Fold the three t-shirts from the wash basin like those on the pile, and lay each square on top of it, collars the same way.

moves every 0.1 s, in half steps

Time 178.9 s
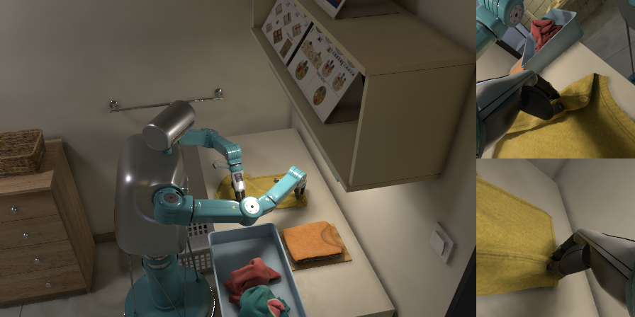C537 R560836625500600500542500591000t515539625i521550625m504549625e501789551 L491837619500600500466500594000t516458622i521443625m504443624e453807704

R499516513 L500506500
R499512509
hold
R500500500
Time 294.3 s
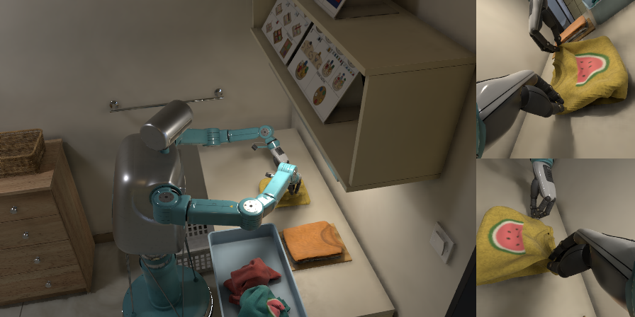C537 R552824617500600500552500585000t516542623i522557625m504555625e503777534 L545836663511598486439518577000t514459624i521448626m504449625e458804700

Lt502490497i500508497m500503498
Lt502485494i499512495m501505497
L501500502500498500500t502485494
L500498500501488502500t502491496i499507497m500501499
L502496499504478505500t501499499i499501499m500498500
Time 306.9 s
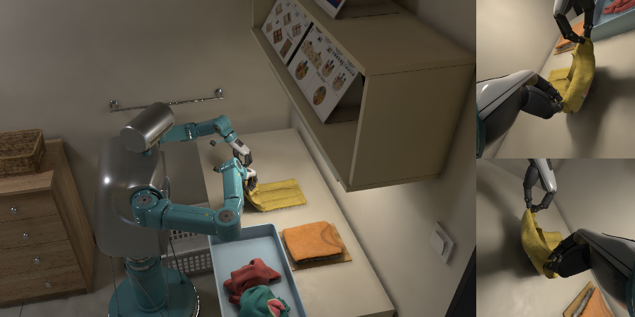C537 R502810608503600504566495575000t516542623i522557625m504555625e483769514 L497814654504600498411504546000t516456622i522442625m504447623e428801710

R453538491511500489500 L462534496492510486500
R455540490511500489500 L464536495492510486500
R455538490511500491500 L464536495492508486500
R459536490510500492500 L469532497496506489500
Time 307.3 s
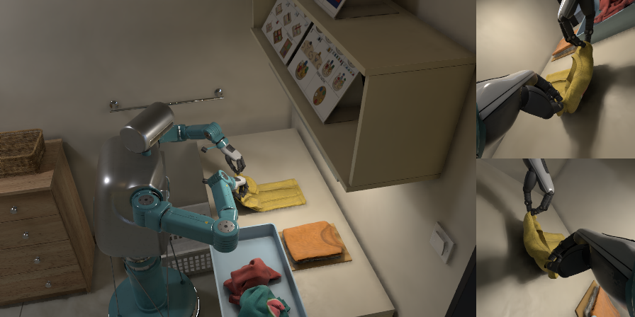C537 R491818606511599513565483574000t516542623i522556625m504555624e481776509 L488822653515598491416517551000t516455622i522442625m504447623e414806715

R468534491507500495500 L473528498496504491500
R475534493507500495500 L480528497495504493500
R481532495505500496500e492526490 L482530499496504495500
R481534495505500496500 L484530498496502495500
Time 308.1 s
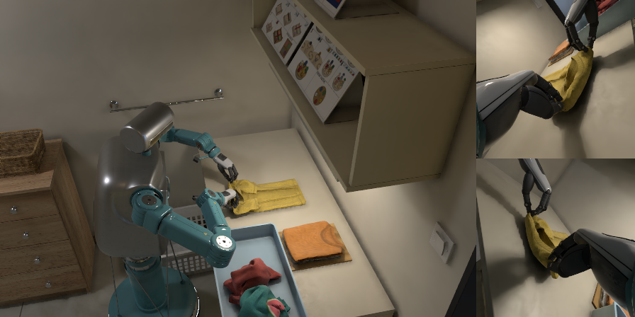C537 R483832603519596521564472572000t516542623i522556625m504555624e476791504 L481833651524596484421529554000t516455622i522442625m504447623e397807719

R481532495505500496500e486528493 L484526498496502495500
R488520498503500497500 L488516498
R496508500
hold
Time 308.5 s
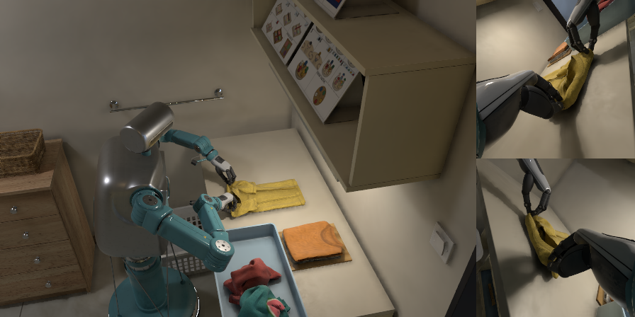C537 R481836603521595523563469571000t516542623i522556625m504555624e474795503 L479836651525595483422531554000t516455622i522442625m504447623e393807719

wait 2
Rt501510496i499492497m500497498 Lt500492497i499510497
R501500497t500503499i499497499m500500499 L498498501t500500499i499505498m500497501
R501498497t500493501i500503501m500505501 L496498501t499509502i499499500m500493502
R499496496t500492501 L496496501t499511502i500497500
R498492494t500486501i500509500m500509501 L495494504t499515503i500492501m500492502
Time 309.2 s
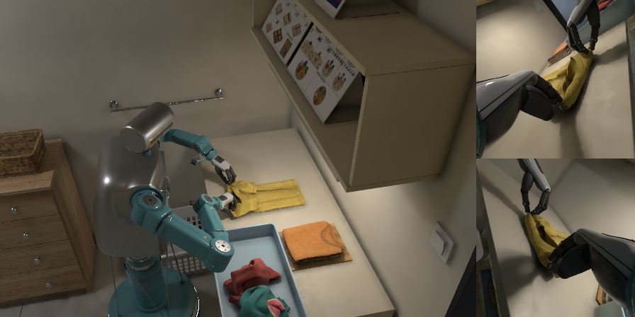C537 R481836603521595523563469571003t515539623i521557625m504558625e474794503 L478836651525595483422531554002t516460622i521443625m504442624e393806719

R498490494t500494501i500503500m500503500 L494490507t500508502i500495501m500496501
R498484494t500493500i500507500m500506500 L493486509t500508501i500493501m500493501
R500478496t500498500i500502500m500502500 L495480515t500501500i500499500m500498500
R508468499495502504500t500495500i500506500m500506500 L502470521503504503500t500505500i500495500m500495500
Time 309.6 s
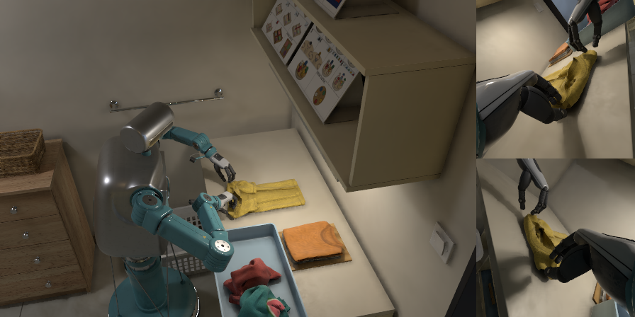C537 R480833602521595523563469571020t515529624i521564625m504564625e474793502 L477833653525595483422530554021t515471625i521435626m504435625e391803721

R514458503491504510500t500498500i500502500m500502500e524452516 L511458528508506510500t500501500i500500499m500499500
R517448506489504511500t500495500i500504500m500504500 L515452533510508513500t500505500i500495500m500496500
R520444507487504512500t500497500 L517448536510508513500t500501500i500499500m500499500
R522442506487504512500t500496500i500504500m500504500 L515444537509508511500t500504500i500495500m500496500
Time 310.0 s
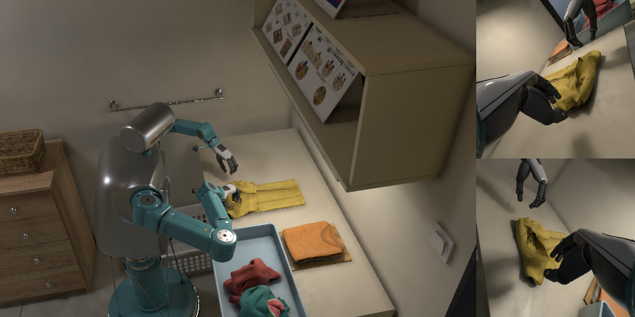C537 R483824602516597517567477571028t515525624i521568625m504568625e479782506 L479825659518597487422522559027t515475625i521432625m504432625e397796724

R522446506489504511500 L513446533509508511500i500497500
R512464504492504507500 L510466520506506509500
R504486500497502503500 L505488507
hold
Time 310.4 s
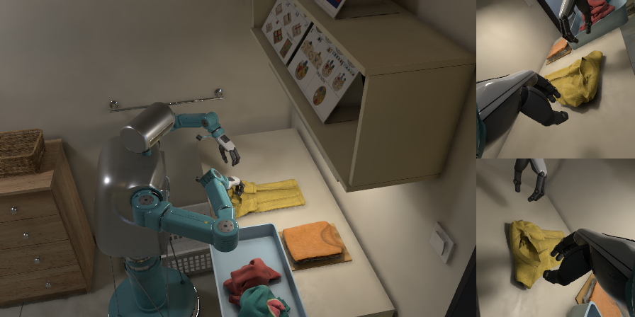C537 R486815603509599510570487570034t515523624i521571625m504572625e481775509 L481816665511599491424514564033t515477625i521429625m504429625e402794724

hold
hold
R505512528497508503500t500499500i500501500m500501500
R512522556494516507500t500498500i500502500m500502500
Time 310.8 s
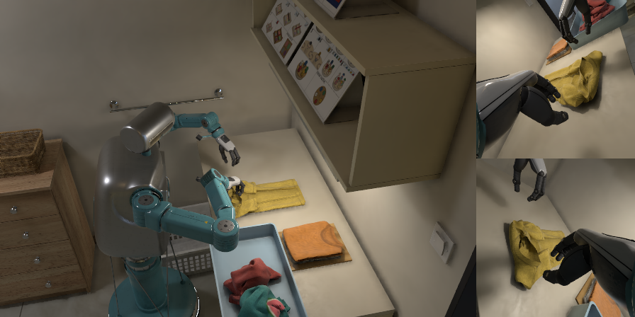C537 R487816604509599509571487569034t515522624i521572625m504572625e482776511 L481816665511599491424514564034t515477625i521429625m504429625e402794724

R518528571493520509500e522504597
R519528568493522509500t500497500i500502500m500502500
R518528560493522509500
R515532554492520507500
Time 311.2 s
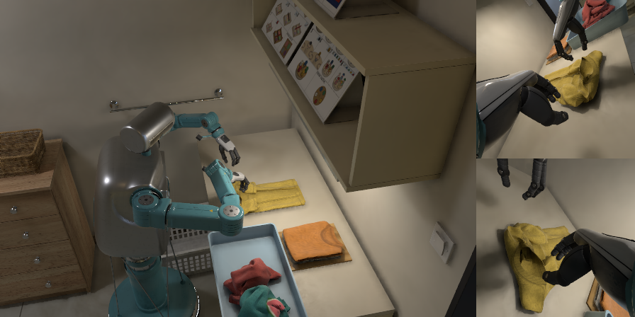C537 R490822618502600502581497558039t515520624i521574625m504574625e485778530 L481816665511599491424514564034t515477625i521429625m504429625e402794724

R510536541494514507500
R503540525
R501542513499504503500
R499544507499504503500
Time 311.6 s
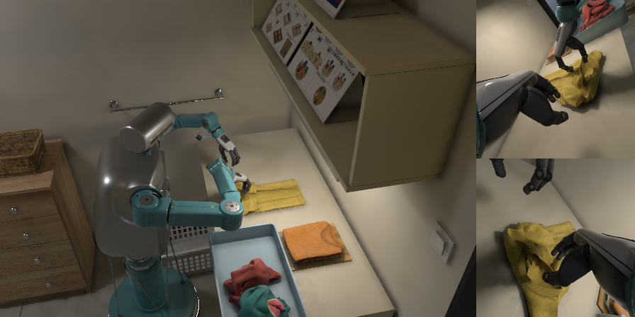C537 R491830624498600499585502552040t515519624i521574625m504574625e485782539 L481816665511599491424514564034t515477625i521429625m504429625e402794724

R499544507497502503500
R498542505497502503500e497516508
R499526503499502503500
hold
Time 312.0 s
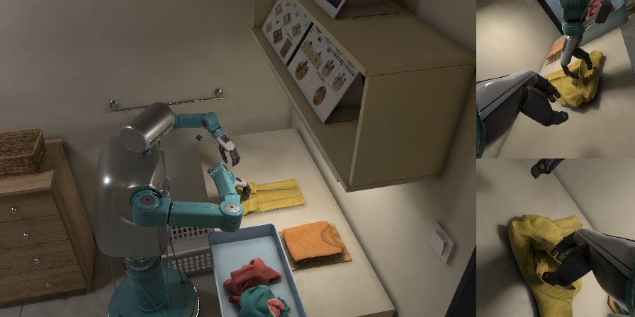C537 R491838625496600497586505551040t515519624i521574625m504574625e484785541 L481816665511599491424514564034t515477625i521429625m504429625e402794724

R500502500
hold
hold
Rt500501500i500499500
Rt501506500i500497500m500498500
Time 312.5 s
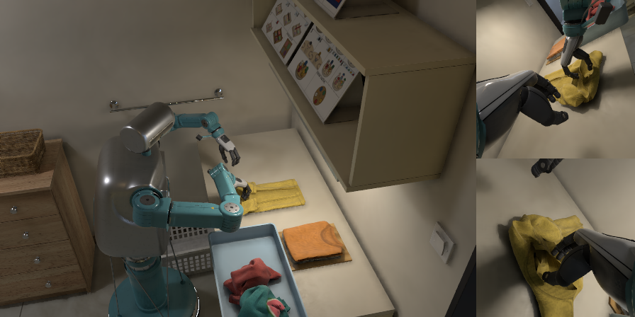C537 R491838625496600498586505551040t515519624i521574625m504574625e484786541 L481816665511599491424514564034t515477625i521429625m504429625e402794724

Rt500502500i500498500
Rt500503500i500498500
Rt500508498i500494499m500496499
Rt500501500i500499500m500499500
Rt500504500i500497500m500498500
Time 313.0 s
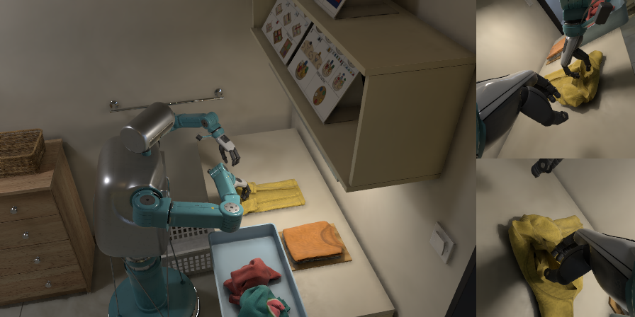C537 R491838625496600498586505551028t515527623i521569625m504571625e484786541 L481816665511599491424514564034t515477625i521429625m504429625e402794724

Rt500499501m500497500
Rt500503500i500497500m500498500
Rt500499500i500499500
Rt500503500i500497500m500496500
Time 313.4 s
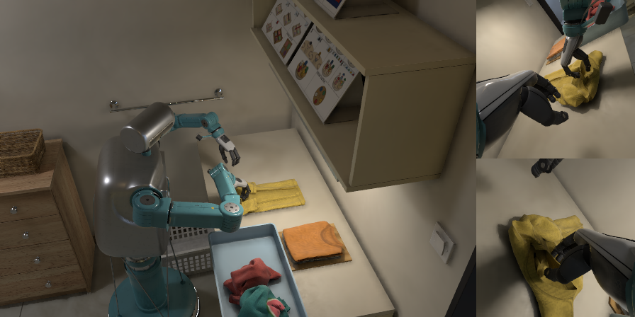C537 R491838625496600498586505550026t515527624i521567625m504569625e484786541 L481816665511599491424514564034t515477625i521429625m504429625e402794724

Rt500502500i500499500m500499500
Rt500500501m500499500
Rt500501500i500499500m500499500
Rt500506499i500495499m500497500
Rt500501500i499500500m500501500
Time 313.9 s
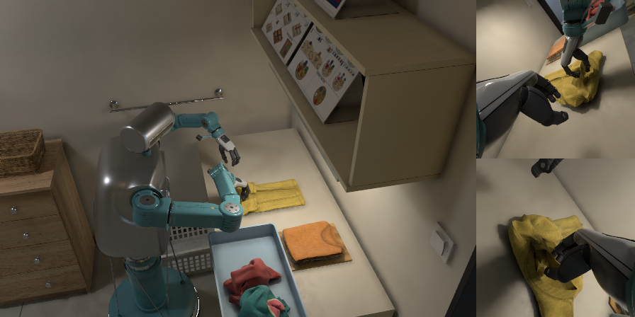C537 R491838625496600498586505550018t515531624i521563625m504565625e484786541 L481816665511599491424514564034t515477625i521429625m504429625e402794724

Rt500506499i500497500m500499500
Rt500498501i500501501
Rt500502500i500499500
Rt500499500i500499500m500499500
Rt500501500
Rt500506499i500496499m500498500
Rt500501500i500499500
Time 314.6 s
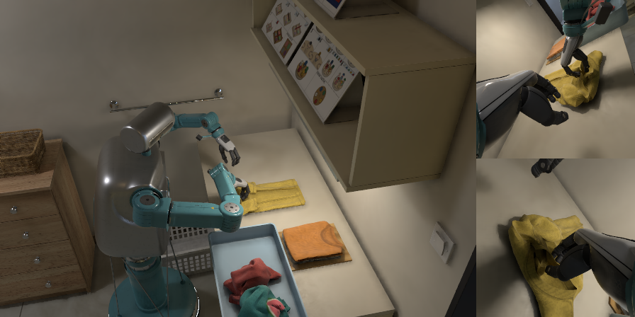C537 R491838625496600498586505551015t515533624i521562625m504564625e484786541 L481816665511599491424514564034t515477625i521429625m504429625e402794724

Rt500501500i500499500m500499500
Rt500505498i500496499m500498499
Rt500499500i500501500m500501500
Rt500502500i500499500m500499500
Rt500497502i500501501
Rt500500501i500497501m500496501
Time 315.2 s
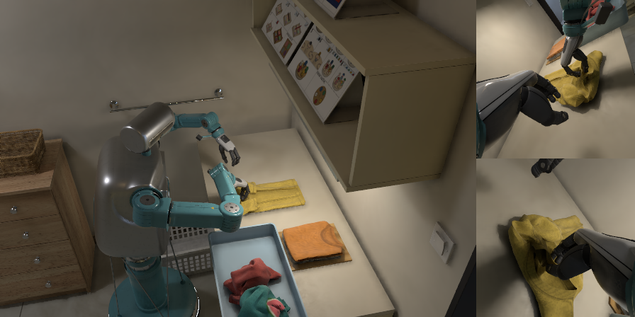C537 R491838625496600498586505551011t515535624i521560625m504562625e484786541 L481816665511599491424514564034t515477625i521429625m504429625e402794724

hold
Ri500499500m500498500
Rt500507498i500496498m500499499
Rt500502500i500497500m500497500
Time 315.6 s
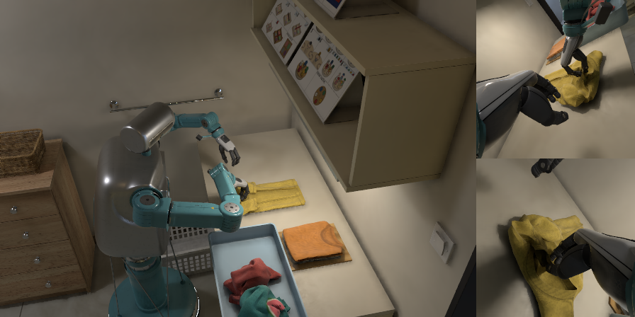C537 R491838625496600498586505551005t515538624i521556625m504559625e484786541 L481816665511599491424514564034t515477625i521429625m504429625e402794724

Rt500504500i500496500m500495500
hold
Rt500503501i500495500m500495500
Rt500504500i500495500m500495500
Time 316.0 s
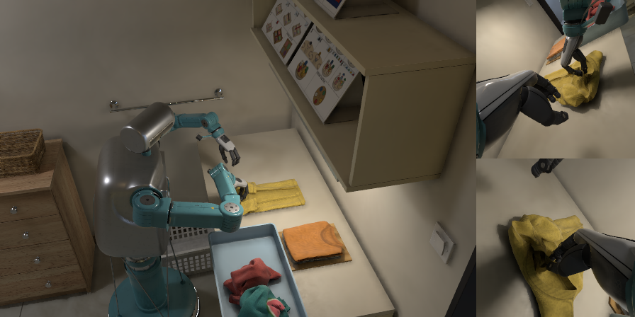C537 R491838625496600498586505551000t515540625i521553626m504554625e484786541 L481816665511599491424514564034t515477625i521429625m504429625e402794724

Rt500505500i500494499m500495500
Rt500507499i500494498m500495500
Rt500506500i500496499m500497500
Rt501509497i499493498m500497499
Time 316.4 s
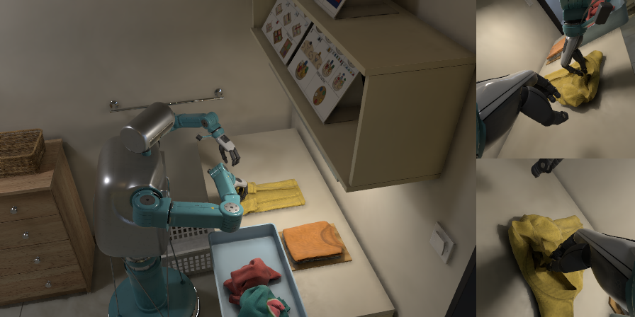C537 R491838625496600498586505551000t515540626i522552626m504551627e484786541 L481816665511599491424514564034t515477625i521429625m504429625e402794724

Rt501516494i498488496m500495497
Rt502522492i498484494m501491496
hold
hold
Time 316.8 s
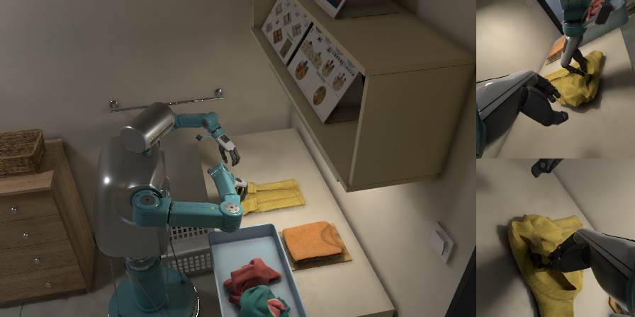C537 R491838625496600498586505551000t515541626i525549625m505549626e484786541 L481816665511599491424514564034t515477625i521429625m504429625e402794724

hold
Ri494489495
R497494499
R493484499501498497500
R488474498
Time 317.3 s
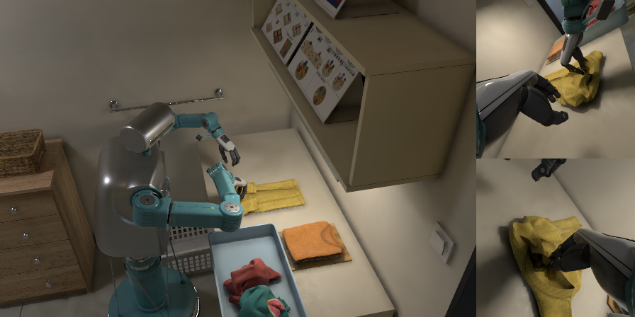C537 R490836625497600498586504551000t514542625i522549625m505549626e484785541 L481816665511599491424514564034t515477625i521429625m504429625e402794724

R488470498503496497500i497487494
R488472498503496497500
R488474498503496497500
R484476498501498497500
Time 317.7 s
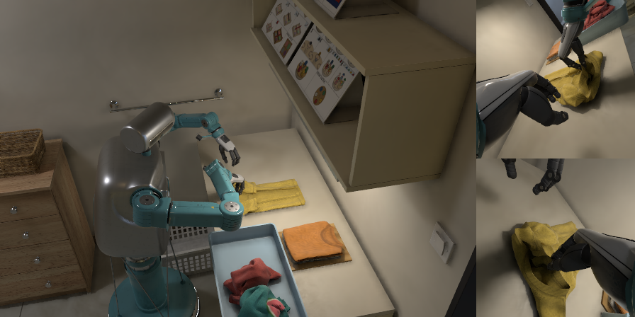C537 R487830625499600500585500553000t514542626i519550625m505549626e485783540 L481816665511599491424514564034t515477625i521429625m504429625e402794724

R480478497499498498500
R473482498500496500500
R471484497500496500500
R471488497e501488504
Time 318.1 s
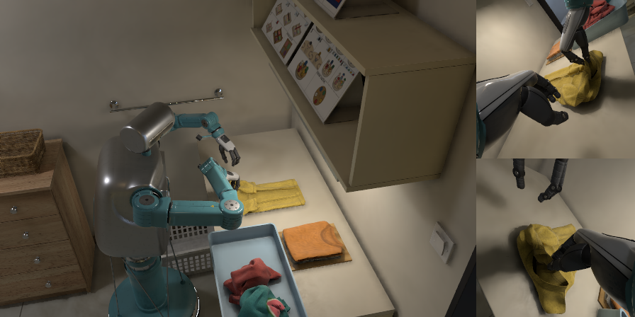C537 R482826624500600500583500555000t514542626i519550625m505549626e485781540 L481816665511599491424514564034t515477625i521429625m504429625e402794724

R471490497498496501500
R471494497
R468500496500498500500
R466506496500498500500
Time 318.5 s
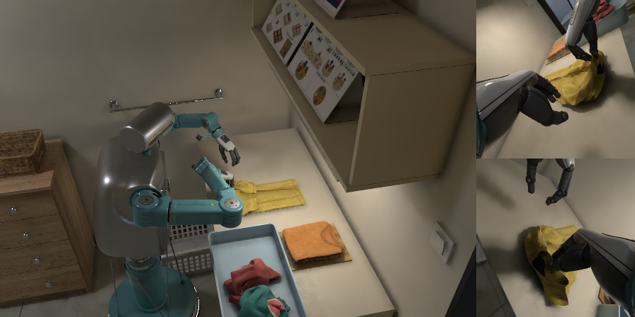C537 R475826623500600500582500557000t514542626i519550625m505549626e485780541 L481816665511599491424514564034t515477625i521429625m504429625e402794724

R466510496
R466512496500498500500
R465514495500498500500
R467516494
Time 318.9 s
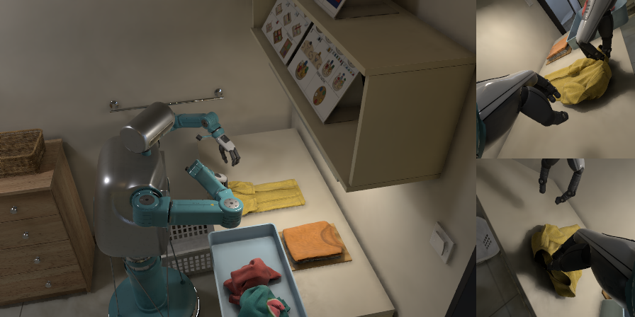C537 R468828622500600500582500558000t514542626i519550625m505549626e484782543 L481816665511599491424514564034t515477625i521429625m504429625e402794724

R472518494500498500500
R475522497
R475526497499498503500e497512508
R475526497
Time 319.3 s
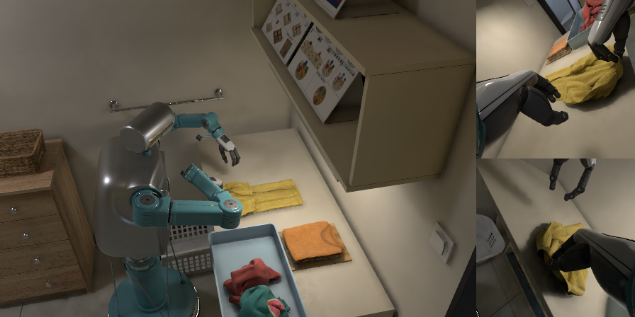C537 R463833621499600500581501558000t514542626i519550625m505549626e483785545 L481816665511599491424514564034t515477625i521429625m504429625e402794724

R478526498500498500500
R482522499
hold
R497502499
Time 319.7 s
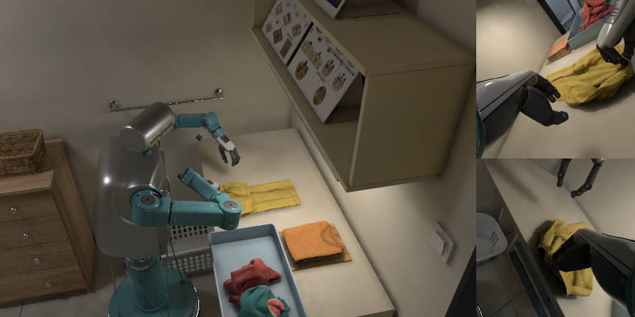C537 R460837621500600500581500559000t514542626i519550625m505549626e483788546 L481816665511599491424514564034t515477625i521429625m504429625e402794724

hold
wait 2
R499508498
R499514498
R499512496t502514495i501492496m500497497
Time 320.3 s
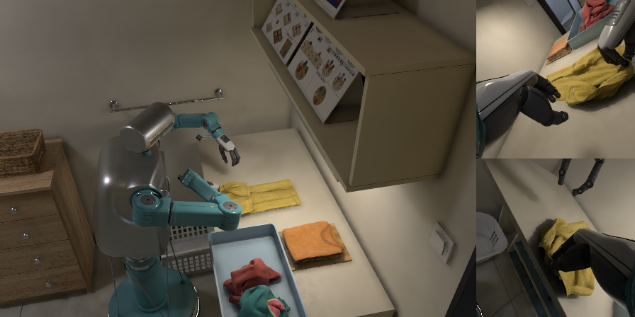C537 R460838621500600500581500559000t514542626i519550625m505549626e482789546 L481816665511599491424514564034t515477625i521429625m504429625e402794724

R497504497t502508497i501495498m500499498
R496498500t501497499i501507501m499506499
R496494500t501499499i500502500m500503500
R497486499t501493499i500507500m500508500
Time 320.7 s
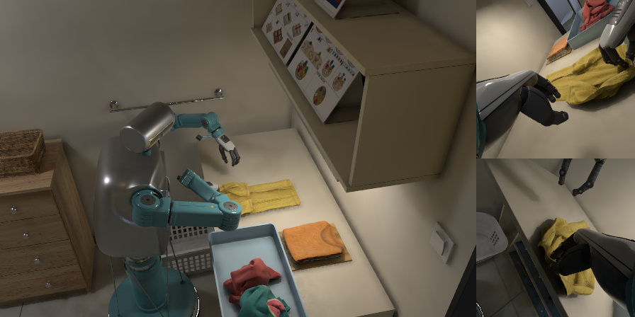C537 R459838620500600500581500559000t515540625i521554626m504553625e482789546 L481816665511599491424514564034t515477625i521429625m504429625e402794724

R499478496t501497499i501502499m500503500
R500474496t501492499i501508499m500507500
R502470495t500497500i500503500m500502500
R509468490501496497500t500493500i500507500m500507500e508474484
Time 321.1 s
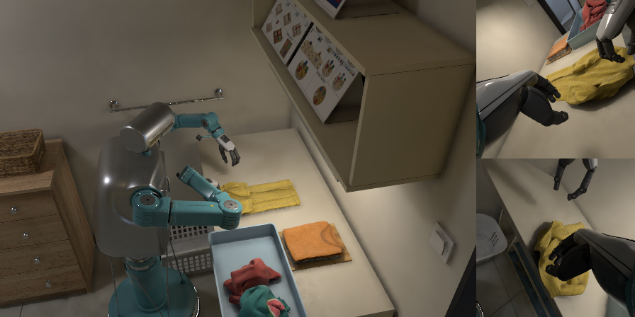C537 R459833620500600500581500559010t516534624i522560625m504559625e483787546 L481816665511599491424514564034t515477625i521429625m504429625e402794724

R515464483503492497500t500496501i500503501m500504500
R520462481503490497500t500492500i500508500m500509500
R524462480503490497500t500497500i500502500m500503500
R526462479503490497500t500494500i500505500m500505500
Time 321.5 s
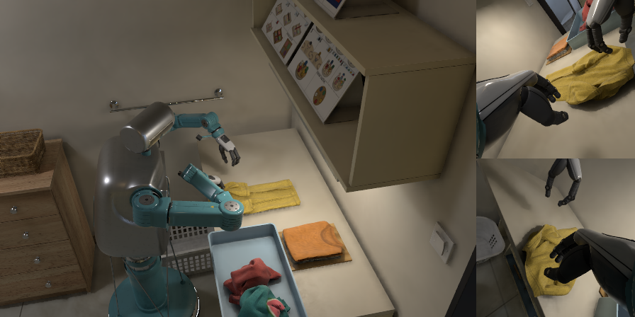C537 R464824615503600502576496565023t515528624i521566625m504566625e485781538 L481816665511599491424514564034t515477625i521429625m504429625e402794724

R528464474503490497500t500498500i500502500m500501500
R531468466505488496500t500496500i500504500m500503500
R537474459504488494500t500498500
R542478455504488494500t500497500i500502500m500503500e488482412
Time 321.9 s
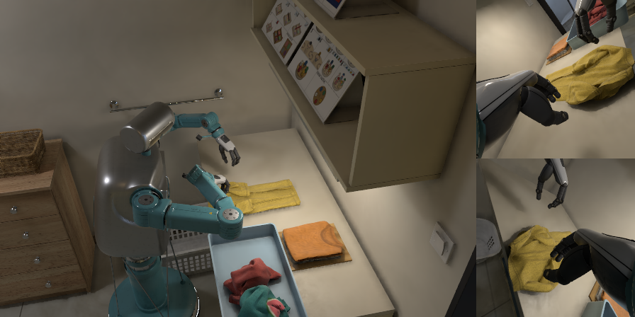C537 R470818609505600505571492570029t515525624i521569625m504569625e485777524 L481816665511599491424514564034t515477625i521429625m504429625e402794724

R544480454507488495500i500502500
R543480452507488495500m500502500
R540482454505488496500
R527488470503492497500
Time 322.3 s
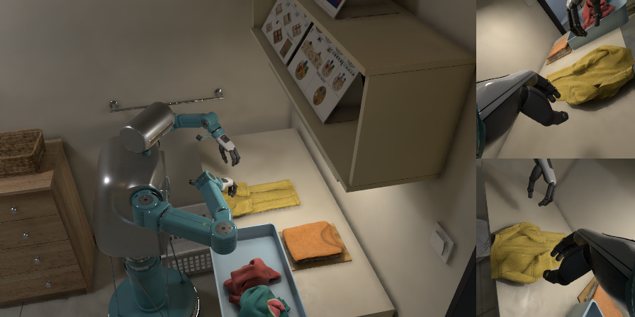C537 R479814600508599510564487576033t515523624i521571625m504571625e480775505 L481816665511599491424514564034t515477625i521429625m504429625e402794724

hold
hold
R500500500
hold
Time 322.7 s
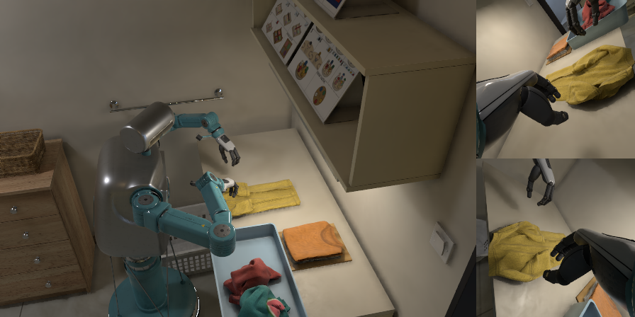C537 R480814598509599511563486576033t515523624i521571625m504571625e478774503 L481816665511599491424514563034t515477625i521429625m504429625e402794724

R504504500500492500500 L501504497500506500500
R513514501500480500500 L503512492500514500500
R520522501500470500500t500499500 L504520488500522500500
R522524502500466500500 L505522485500526500500
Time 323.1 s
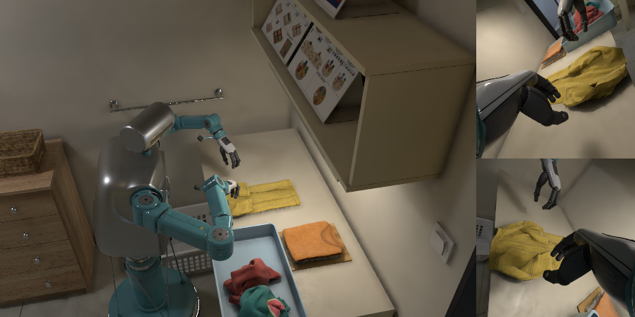C537 R483817598507599512550486585034t515523624i521571625m504572625e477776500 L482819663510599490432514572034t515477625i521429625m504429625e404796723

R522524502500466500500e491498482 L505520485500526500500
R522524500500468500500 L503516486500526500500
R522522500500468500500i500501500 L503518486500526500500t500501500i500499500m500499500
R522522500500466500500 L506518487500524500500
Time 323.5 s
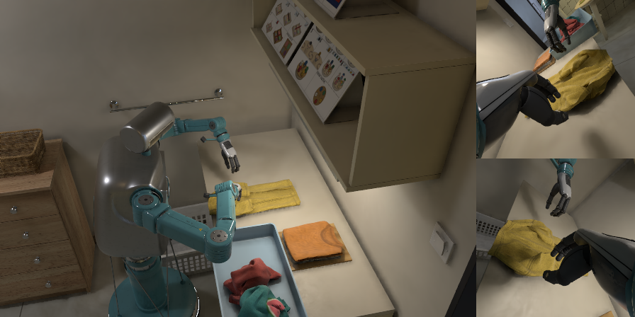C537 R487822599504599513528487595034t515522624i521572625m504572625e475775497 L483823660508599488447514583034t515478625i521428625m504428625e408799720

R522522502500466500500 L506520487500524500500
R522522502502468499500 L505520485500526500500
R520522503500468500500t500499500m500501500 L505520485500526500500
R520524503500466500500 L506520487500526500500
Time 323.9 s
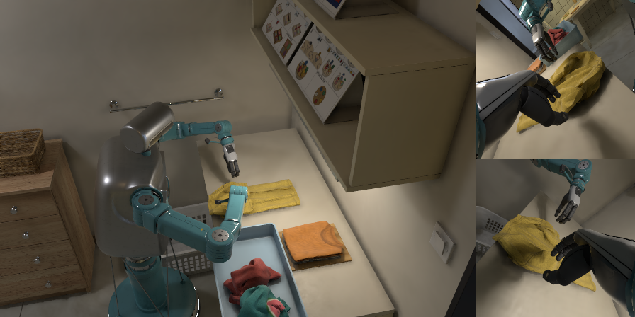C537 R491826599501599514508486599035t515522624i521572625m504572625e476777498 L483826657506599487461514591035t515478625i521428625m504428625e413803717

R517526504500470500500 L504524490502520499500
R511532506499480498500 L503530492503512501500
R505536507497488499500 L501532493503508501500
R502540506496490500500e507512517 L500536494503508501500
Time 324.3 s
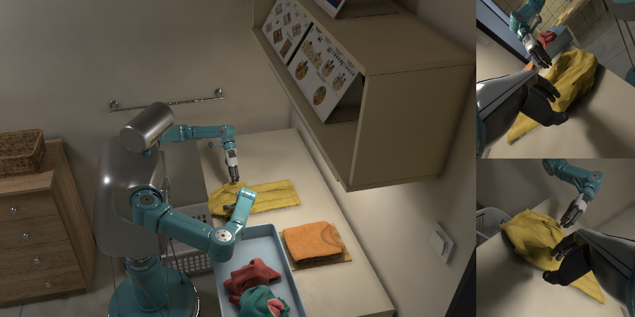C537 R494833600499599513492487599036t515521624i521572625m504572625e477781502 L484833655504599488472513595035t515478625i521428625m504428625e416805714

R501540504496490500500 L500538496504506500500
R501540504497490499500 L500538496504506500500
R501530502 L500528496503504501500
hold
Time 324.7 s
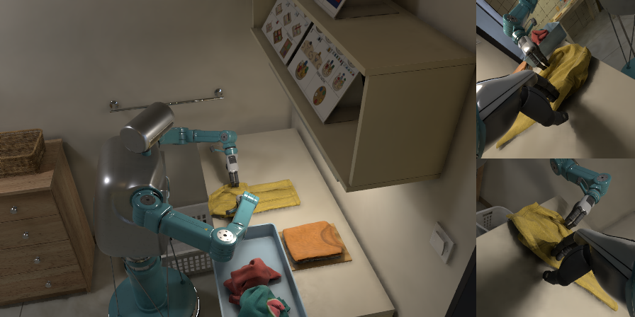C537 R494840601498599511486489598036t515521624i521572625m504572625e478784505 L484840654503599490475511596035t515478625i521428625m504428625e417808712

R500504500
L500500500
hold
Rt500502500i500497500m500497500 Lt500498500i500503500m500503500
Rt500503500i500498500m500499500 Lt501495499m500502499
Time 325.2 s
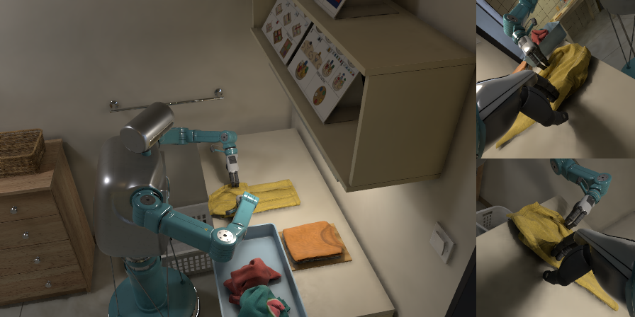C537 R494840601499599511486489598034t515522624i521571625m504571625e478784505 L484840654503599490475511596033t515477625i521429625m504429625e417808712

Rt501508499i499495499m500497499 Lt500498500m500502500
Rt501500500i500499500m500499500
Rt500504499i500496499m500497499 Lt500499500i500503500m500502500
Rt500499501i500500501m500499501 Li500502500m500501500
Rm500500501 Lt501492498i500505499m500502499
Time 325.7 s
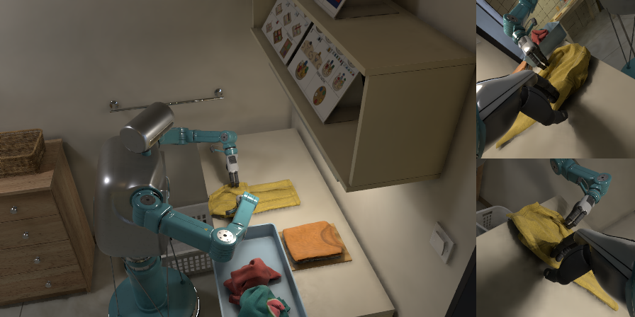C537 R494840601499599511486489598027t516526624i521568625m504569625e478784505 L484840654503599490475511596029t515475624i521432626m504431625e417808712

Rt500505499i500497499m500498499 Lt500499500i500501500m499500500
Rt499500500i500499500m500499500 Lt500495499i500504499m500502500
Rt500506499i500495499m500497499 Lt499502501i500499501m500501501
Rt500499501i500500501m500499501 Lt500499500i500502500m500501500
Rt500502500i500499500m500499500 Lt500493499i500505499m500502499
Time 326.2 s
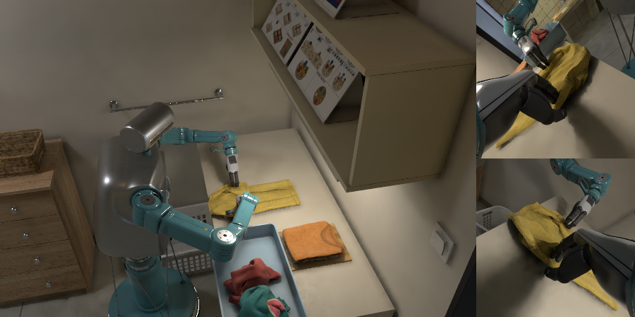C537 R494840601499599511486489598022t515530624i521565625m504568625e478784505 L484840654503599490475511596023t515472624i521434626m504433625e417808712

Rt501507498i500496499m500497499 Lt500499500i500502500m500503500
Rt500502500i500498500m500495500 Li500501500m500501500
Rt500503500i500497500m500498500 Lt500497499i500503499m500502500
Rt500506499i500495499m500498500 Lt500502500i500499500m500499500
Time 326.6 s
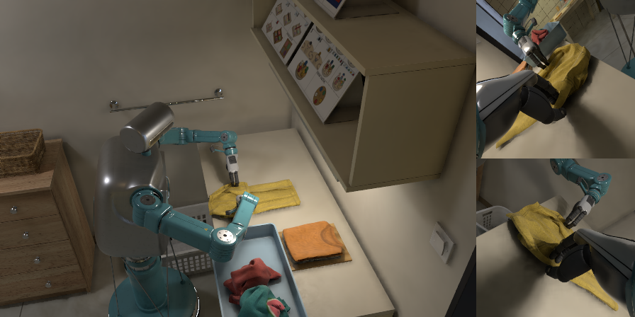C537 R494840601499599511486489598016t516532624i521563625m504564625e478784505 L484840654503599490475511596018t515469624i521438625m504435625e417808712

Rt501513496i500490497m500496498 Lt500496500i500502500m500501500
Rt501512496m500495498 Lt500502501i500499501m500501500
Rt501508497 Lt500498501i500502501m500504501
Ri499496499 Lt500501500i500500501m500500501
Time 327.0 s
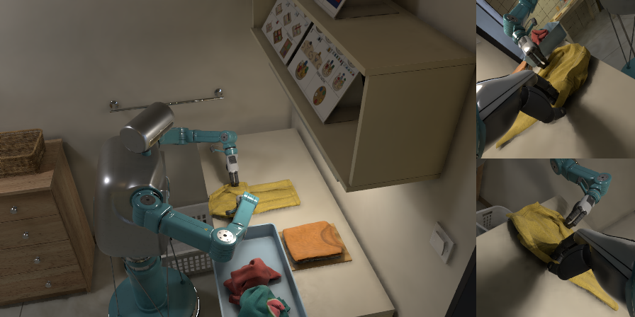C537 R494840601499599511486489598001t516542621i521556623m504560623e478784505 L484840654503599490475511596016t515468624i521438625m504436625e417808712

R500500500500498500500t500505499m500499500 Lt500494498i500505498m500502499
Rm500499500 Lt500499500i500501499m500502499
Rm500498500 Lm500503500
Lt500503501m500499501
